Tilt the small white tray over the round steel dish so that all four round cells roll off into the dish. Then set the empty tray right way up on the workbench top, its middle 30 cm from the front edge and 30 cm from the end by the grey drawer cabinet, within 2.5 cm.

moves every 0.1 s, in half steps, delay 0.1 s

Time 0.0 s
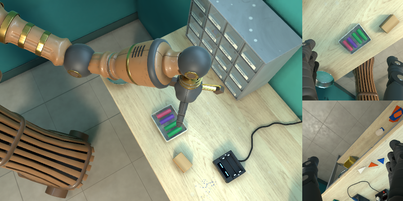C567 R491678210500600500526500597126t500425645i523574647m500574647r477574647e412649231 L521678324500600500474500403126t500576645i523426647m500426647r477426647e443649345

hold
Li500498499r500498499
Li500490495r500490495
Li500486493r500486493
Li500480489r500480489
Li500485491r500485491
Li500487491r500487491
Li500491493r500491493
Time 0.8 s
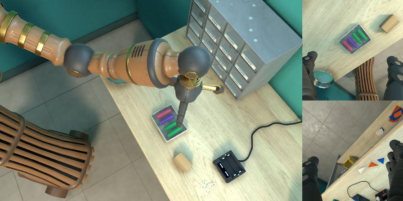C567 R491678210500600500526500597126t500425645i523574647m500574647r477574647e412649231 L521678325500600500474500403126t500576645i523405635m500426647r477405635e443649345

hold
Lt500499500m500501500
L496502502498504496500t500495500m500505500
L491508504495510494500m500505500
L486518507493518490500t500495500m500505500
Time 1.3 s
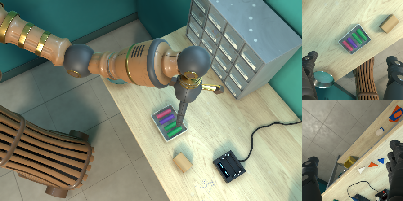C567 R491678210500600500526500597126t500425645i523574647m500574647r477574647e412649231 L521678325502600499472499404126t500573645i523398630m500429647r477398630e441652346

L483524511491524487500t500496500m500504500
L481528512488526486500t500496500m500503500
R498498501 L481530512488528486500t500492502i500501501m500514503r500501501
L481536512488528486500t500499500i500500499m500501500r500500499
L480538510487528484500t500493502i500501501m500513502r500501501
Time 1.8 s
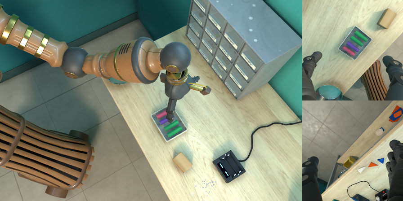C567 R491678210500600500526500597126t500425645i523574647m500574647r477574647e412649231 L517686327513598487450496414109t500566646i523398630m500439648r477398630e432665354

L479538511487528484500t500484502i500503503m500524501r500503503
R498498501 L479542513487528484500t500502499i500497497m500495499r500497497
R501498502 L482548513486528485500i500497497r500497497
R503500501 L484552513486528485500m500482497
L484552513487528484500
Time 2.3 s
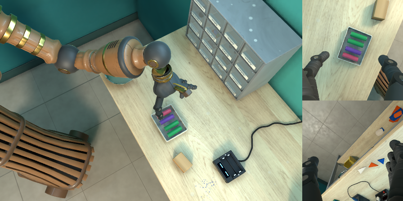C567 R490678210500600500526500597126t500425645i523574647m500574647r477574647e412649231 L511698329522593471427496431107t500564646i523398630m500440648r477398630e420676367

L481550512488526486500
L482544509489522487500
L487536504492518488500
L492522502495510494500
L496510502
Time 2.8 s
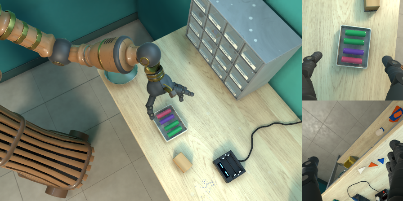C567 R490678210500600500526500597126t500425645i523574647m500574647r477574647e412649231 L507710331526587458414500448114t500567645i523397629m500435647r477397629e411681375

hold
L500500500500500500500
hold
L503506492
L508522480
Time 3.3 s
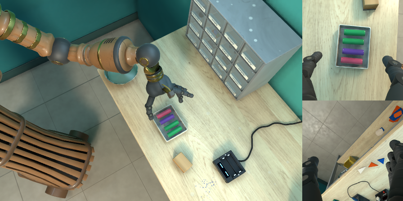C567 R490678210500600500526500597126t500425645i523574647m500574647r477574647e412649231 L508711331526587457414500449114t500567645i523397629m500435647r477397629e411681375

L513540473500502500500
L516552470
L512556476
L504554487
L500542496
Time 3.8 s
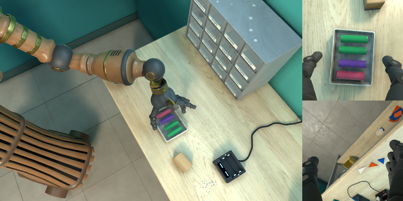C567 R491678210500600500525500597126t500425645i523574647m500574647r477574647e412649231 L511725325525587457414500450114t500567645i523397629m500435647r477397629e412680368

L497530499
R499498498 L499522498
L501516497
L503508496
hold
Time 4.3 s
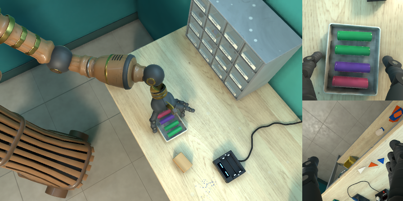C567 R491678210500600500526500597126t500425645i523574647m500574647r477574647e412649231 L511731324525587457414500450114t500567645i523397629m500435647r477397629e412681367

hold
hold
L497500504
Lt500495500m500505500
Lt500488500m500512500
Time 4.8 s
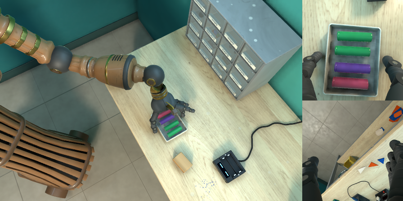C567 R490678210500600500526500597126t500425645i523574647m500574647r477574647e413649231 L511731324525587457414500450112t500566645i523397629m500436647r477397629e412681367

Lm500512500
Lt500491500m500512500
Lt500498501i500501501m500510501r500501501
Lt500485502i500505504m500531499r500505504
Lt500470500i500506505m500549492r500506505
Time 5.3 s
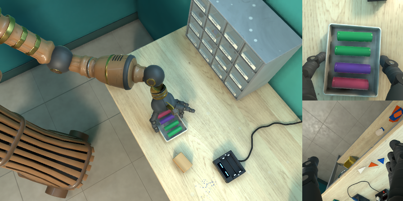C567 R491678210500600500526500597126t500425645i523574647m500574647r477574647e412649231 L511731324525587457414500450095t500560646i523399630m500447647r477399630e412681367

Lt500465499i500506505m500552489r500506505
Lt500461496i500506505m500554486r500506505
Lt500460496i500506505r500506505
Lt500461496i500507505r500507505
Lt500462497i500507504r500507504
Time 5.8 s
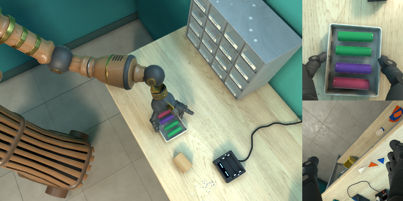C567 R491678210500600500526500597126t500425645i523574647m500574647r477574647e412649231 L511731324525587457414500450093t500558645i523408638m500448647r477408638e412681367

L498498501i500506504m500555486r500506504
R498498501 Li500507504r500507504
R500500500 Li500507504r500507504
R503500501 Li500504502r500505503
Li500503501r500505503
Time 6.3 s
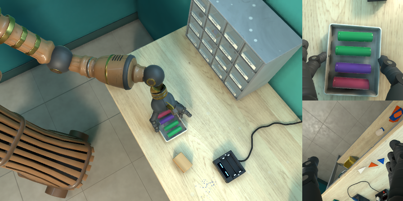C567 R491678210500600500526500597126t500425645i523574647m500574647r477574647e412649231 L511731324525587457414500449093t500558645i523418643m500448647r477414642e412681367

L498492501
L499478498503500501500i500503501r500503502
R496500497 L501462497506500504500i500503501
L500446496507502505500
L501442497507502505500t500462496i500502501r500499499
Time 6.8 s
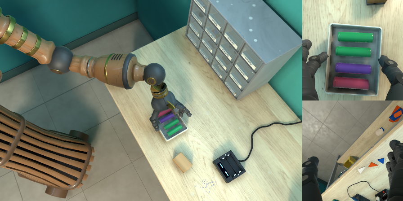C567 R491678210500600500526500597126t500425645i523574647m500574647r477574647e412649231 L511724324523589460414500450093t500558645i523422645m500448647r477417644e414680366

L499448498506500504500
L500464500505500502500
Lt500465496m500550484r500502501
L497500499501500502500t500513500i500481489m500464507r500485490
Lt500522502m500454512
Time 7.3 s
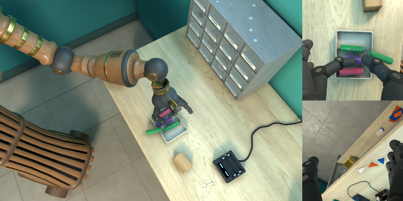C567 R490678210500600500526500597126t500425645i523574647m500574647r477574647e412649231 L511717324521591464414500450014t500526643i523419644m500494637r477415642e416678364

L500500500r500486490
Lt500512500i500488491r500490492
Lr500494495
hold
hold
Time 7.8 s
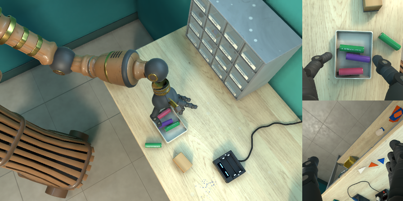C567 R490678210500600500526500597126t500425645i523574647m500574647r477574647e412649231 L511717324521591464414500450077t500548645i523398630m500453647r477397629e416678364

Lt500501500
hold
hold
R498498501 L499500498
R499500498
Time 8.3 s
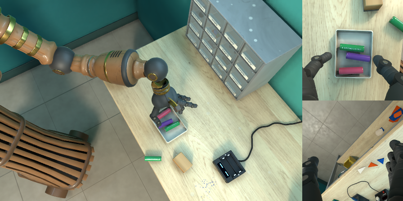C567 R490678210500600500526500597126t500425645i523574647m500574647r477574647e412649231 L511717324521591464414500450078t500548645i523398629m500453647r477397629e416678364

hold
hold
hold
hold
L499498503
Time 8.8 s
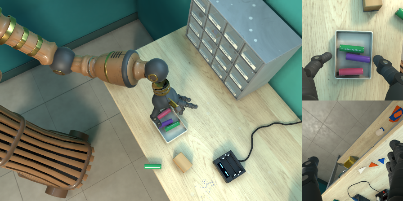C567 R490678210500600500526500597126t500425645i523574647m500574647r477574647e412649231 L511717324521591464413500450078t500548645i523398629m500453647r477397629e416678364

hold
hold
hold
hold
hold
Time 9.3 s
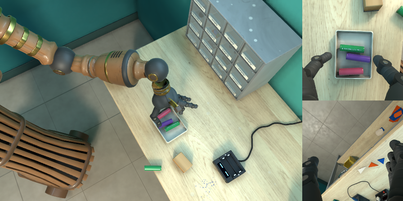C567 R490678210500600500526500597126t500425645i523574647m500574647r477574647e412649231 L511717324521591464414500450078t500548645i523398629m500453647r477397629e416678364

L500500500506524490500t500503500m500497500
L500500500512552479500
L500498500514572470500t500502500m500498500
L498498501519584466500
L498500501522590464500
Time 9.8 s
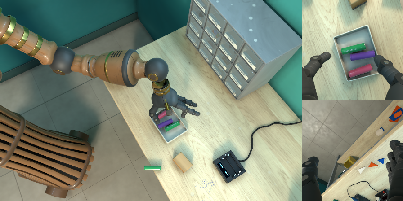C567 R490678210500600500526500597126t500425645i523574647m500574647r477574647e412649231 L511717324521590463403523500082t500551645i523398629m500451647r477397629e416678364

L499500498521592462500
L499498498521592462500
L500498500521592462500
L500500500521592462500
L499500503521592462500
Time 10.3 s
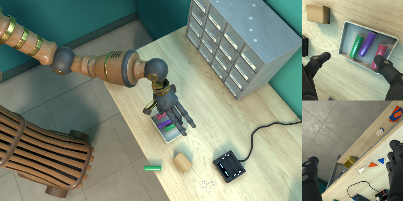C567 R491678210500600500526500597126t500425645i523574647m500574647r477574647e413649231 L511717324522590463452543577082t500551645i523398629m500451647r477397629e416678364

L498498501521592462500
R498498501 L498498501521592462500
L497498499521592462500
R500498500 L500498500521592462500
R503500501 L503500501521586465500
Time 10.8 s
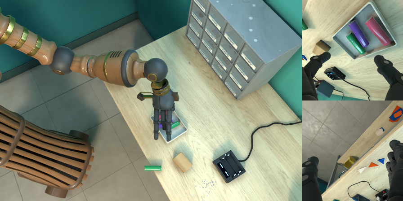C567 R490678210500600500526500597126t500425645i523574647m500574647r477574647e412649231 L511717324521590463544525586082t500551645i523398629m500451647r477397629e416678364

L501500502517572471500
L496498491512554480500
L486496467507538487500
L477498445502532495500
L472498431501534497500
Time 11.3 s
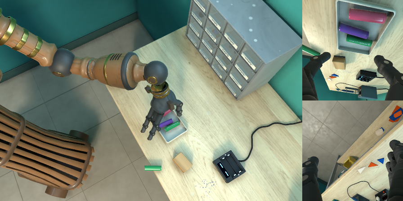C567 R490678210500600500526500597126t500425645i523574647m500574647r477574647e412649231 L508717317518590461583507555082t500551645i523398629m500451647r477397629e416678360

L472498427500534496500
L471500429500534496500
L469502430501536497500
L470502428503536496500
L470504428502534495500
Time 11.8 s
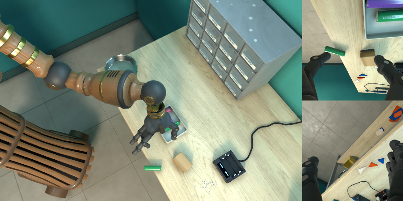C567 R490678210500600500526500597126t500425645i523574647m500574647r477574647e412649231 L500717297507590458597503524082t500551645i523398629m500451647r477397629e415677346

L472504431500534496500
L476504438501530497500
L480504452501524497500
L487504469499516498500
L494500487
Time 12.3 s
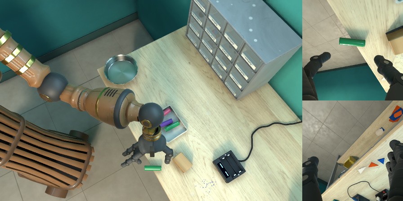C567 R490678210500600500526500597126t500425645i523574647m500574647r477574647e412649231 L494719282500591458600500499082t500551645i523398629m500451647r477397629e414674336

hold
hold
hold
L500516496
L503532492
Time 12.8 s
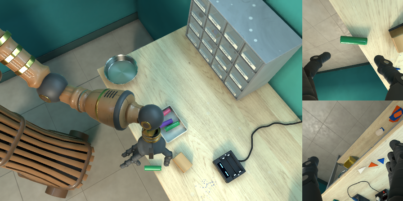C567 R490678210500600500526500597126t500425645i523574647m500574647r477574647e412649231 L494720282500590457600500498082t500551645i523398629m500451647r477397629e414674336

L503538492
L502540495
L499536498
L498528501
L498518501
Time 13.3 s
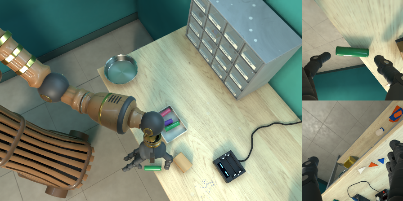C567 R490678210500600500526500597126t500425645i523574647m500574647r477574647e412649231 L495730280499590457600500498082t500551645i523398629m500451647r477397629e415673336

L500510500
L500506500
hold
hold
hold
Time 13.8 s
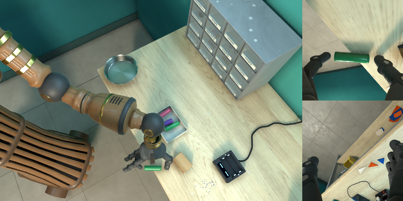C567 R491678210500600500525500597126t500425645i523574647m500574647r477574647e412649231 L495732281499590457600500499082t500551645i523398629m500451647r477397629e415673336

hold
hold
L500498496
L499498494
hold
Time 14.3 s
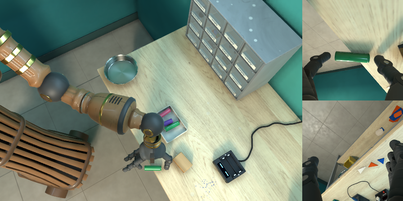C567 R491678210500600500526500597126t500425645i523574647m500574647r477574647e412649231 L495732280499590457600500498082t500551645i523398629m500451647r477397629e415673336

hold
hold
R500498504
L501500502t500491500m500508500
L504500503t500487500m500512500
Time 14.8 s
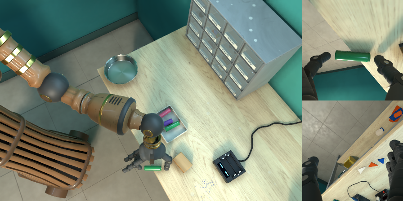C567 R490678210500600500526500597126t500425645i523574647m500574647r477574647e412649231 L495732280499590457600500498080t500549645i523398629m500452647r477397629e415673336

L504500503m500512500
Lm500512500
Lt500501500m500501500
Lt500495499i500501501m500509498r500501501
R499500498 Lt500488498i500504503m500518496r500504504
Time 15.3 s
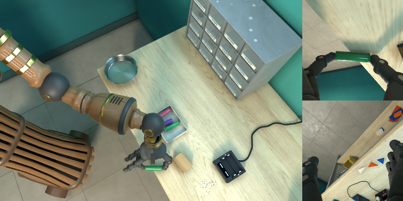C567 R490678210500600500526500597126t500425645i523574647m500574647r477574647e412649231 L495732280500590457600500498062t500541645i523398630m500462647r477397629e416673336

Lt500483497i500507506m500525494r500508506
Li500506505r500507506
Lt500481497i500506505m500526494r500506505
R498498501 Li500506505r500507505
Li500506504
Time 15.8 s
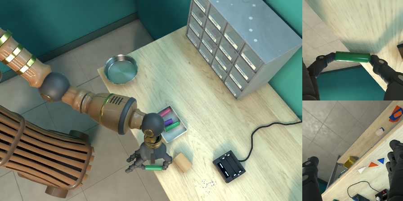C567 R490678210500600500526500597126t500425645i523574647m500574647r477574647e412649231 L495732280500590457600500498059t500540645i523406637m500463646r477407637e416673336

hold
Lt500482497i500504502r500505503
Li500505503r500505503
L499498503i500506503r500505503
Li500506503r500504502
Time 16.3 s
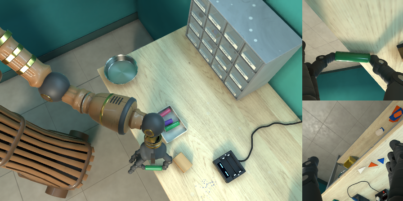C567 R491678210500600500526500597126t500425645i523574647m500574647r477574647e412649231 L495732280499590457600500498059t500540645i523414642m500463646r477415642e416673336

R498498501 L497498504
Li500505502r500502501
R501498502 Li500505502r500503501
L504498503
R503500501 L507484505
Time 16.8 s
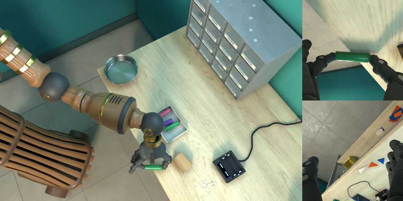C567 R490678210500600500526500597126t500425645i523574647m500574647r477574647e412649231 L495732281500590457600500498059t500540645i523422645m500463646r477420644e416673336

L513470512500498500500r500503501
L522462527500490500500
L531462545500480500500
L535470552500472500500
L533480553500468500500
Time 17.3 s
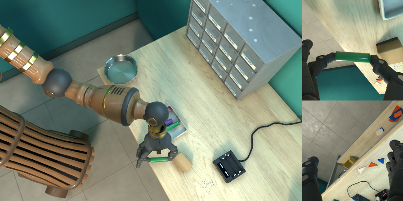C567 R490678210500600500526500597126t500425645i523574647m500574647r477574647e412649231 L502723290506590458599500513059t500540645i523422645m500463646r477422645e418674341

L531488554500466500500
L530492555500466500500
L529496553500468500500
L529500553500468500500
L528508551500470500500
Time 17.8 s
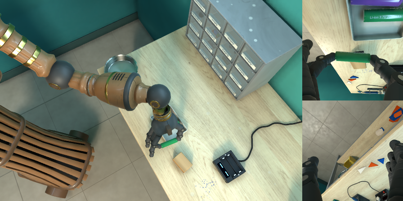C567 R490678210500600500526500597126t500425645i523574647m500574647r477574647e412649231 L511721305518591462590500543059t500540645i523422645m500463646r477422645e418676350

L523514546500474500500
L518518536502486499500
L512520523502496499500
L504518512
L500514504
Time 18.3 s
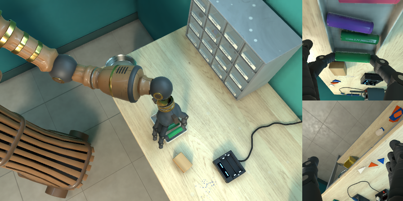C567 R490678210500600500526500597126t500425645i523574647m500574647r477574647e412649231 L516726313523591465584500554059t500540645i523422645m500463646r477422645e419676355

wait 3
Lt500491499m500514498
Lt500501500m500501500
Lt500501500m500499500
Lt500502500m500497500
Lt500503501m500497500
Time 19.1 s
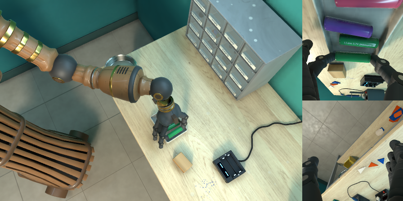C567 R491678210500600500526500597126t500425645i523574647m500574647r477574647e413649231 L516727313523591465584500554063t500542645i523422645m500461646r477422645e419676355

Lt500512501i500493497m500488500r500493497
L498498501t500524501i500484491m500478500r500484491
R498498501 Lt500524500i500483491m500477500r500483491
R499500498 L501500497t500522498i500485490r500485490
Lt500511498i500489492r500489492
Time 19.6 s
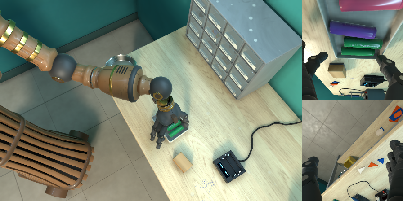C567 R490678210500600500526500597126t500425645i523574647m500574647r477574647e412649231 L516727314523591465584500554107t500563647i523407637m500438647r477407637e419676355

Lt500503499i500493494m500498500r500493494
Lt500497499
L498498501r500498498
Li500497498r500496496
Li500497498r500496496
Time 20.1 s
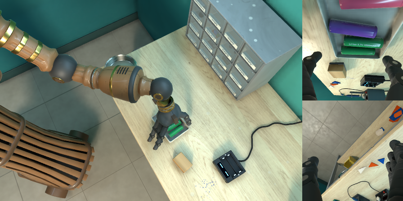C567 R490678210500600500526500597126t500425645i523574647m500574647r477574647e412649231 L516727313523591465584500554114t500566645i523401633m500435647r477401632e419676355

Li500496496
L499490503498498501500i500498498r500498498
L496476506i500498498
L493464513496494502500i500497497
L488460520493486504500
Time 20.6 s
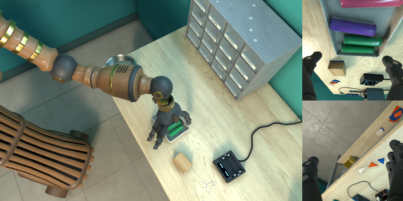C567 R490678210500600500526500597126t500425645i523574647m500574647r477574647e412649231 L515724314523590464584501555114t500566645i523400631m500435647r477401633e418676356

L485462528489478505500r500497498
L481468534486474507500
L479476535486476507500r500496496
L479482538487480506500
L484488530486472512500
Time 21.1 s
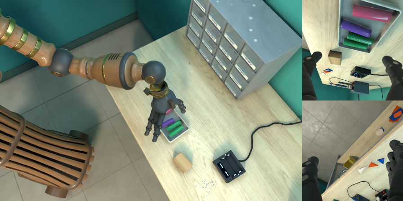C567 R490678210500600500526500597126t500425645i523574647m500574647r477574647e412649231 L511715322526587459570512570114t500566645i523400631m500435647r477399630e413680367

L491494513483456520500
R500498500 L498498501481438530500
L497498499477422539500
R500500500 L500498500474414542500
R501500502 L501502502472412543500
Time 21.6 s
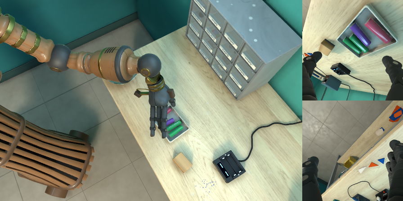C567 R490678210500600500526500597126t500425645i523574647m500574647r477574647e412649231 L509714325527587458516539591114t500566645i523400631m500435647r477397629e412681369

L501500502472412543500
L499500503472412543500
L498498501472412543500
L497498499474412542500
L499498498474412542500
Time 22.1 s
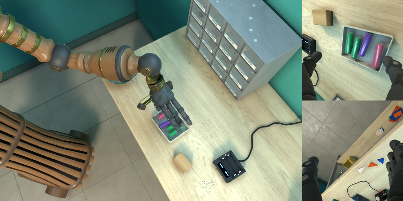C567 R491678210500600500526500597126t500425645i523574647m500574647r477574647e413649231 L509714325527587458430548554114t500566645i523400631m500435647r477397629e412681369

R497500499 L499500498472412543500
L500500500471414541500
L500500500473416540500
R500498500 L500498500477422539500
L497496499481438530500
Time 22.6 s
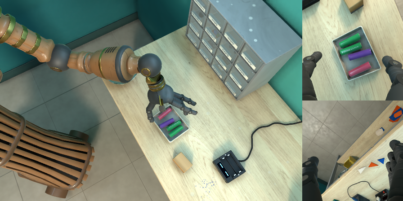C567 R491678210500600500525500597126t500425645i523574647m500574647r477574647e412649231 L509715325527587458405516472114t500566645i523400631m500435647r477397629e411681369

R498498501 L497498499486456521500
R499500498 L499500498492478511500
L501500497497494504500
hold
hold
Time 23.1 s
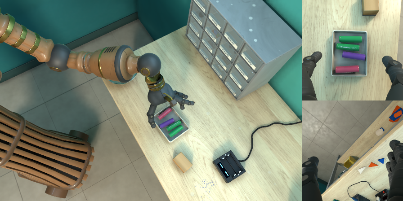C567 R491678210500600500526500597126t500425645i523574647m500574647r477574647e412649231 L509714325527586458416500446114t500566645i523400631m500435647r477397629e411681369

hold
hold
L497500504
L498500505
hold
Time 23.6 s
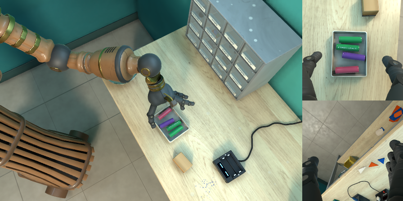C567 R491678210500600500526500597126t500425645i523574647m500574647r477574647e413649231 L509714325527586458416500446114t500566645i523400631m500435647r477397629e411681369

L499498503
R498498501
L498498501
R501498502 L502510499500498500500
R501500502 L509530496500496500500
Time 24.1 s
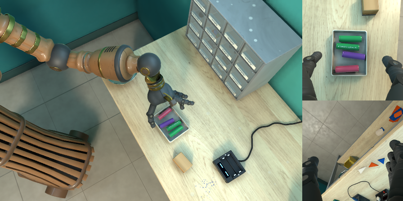C567 R490678210500600500526500597126t500425645i523574647m500574647r477574647e412649231 L509714325527586458416500446114t500566645i523400631m500435647r477397629e411681369

L513548494500494500500
L510554493500492500500
L504550496
L501540497
L501530497
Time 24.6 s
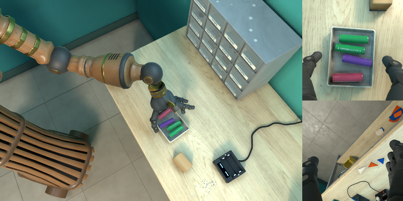C567 R490678210500600500526500597126t500425645i523574647m500574647r477574647e412649231 L511727324529587459418500442114t500566645i523400631m500435647r477397629e411681366

L500520500
L498510501
hold
hold
L499498498500498500500
